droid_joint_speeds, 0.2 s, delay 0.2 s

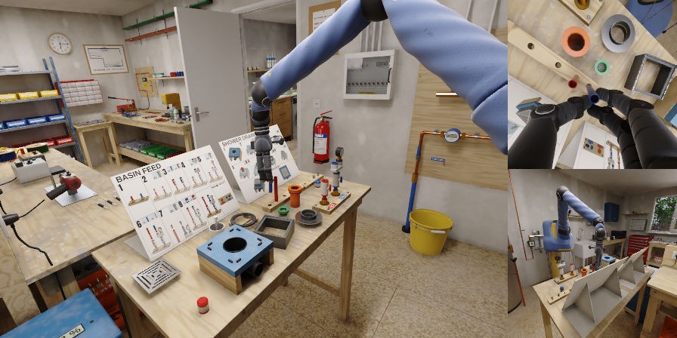R joints -13 132 -37 90 -36 48 28, 477 -896 144, -4 14 -99, 29 95 13, 0, tips 0 -11 175, 15 14 178, -15 1 175. Torso joints 637. Base. Camera 640 89 560, -10 -93 -35, -99 14 -7

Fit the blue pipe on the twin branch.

[0.17, 0.27, -0.38, 0.18, 0.12, 0.13, -0.67, 1.00, 0.000, -0.008, 0.005, 0.000, 0.008, 0.003, 0.000, 0.007, 0.002, 0.001, 0.000, 0.000, 0.00]
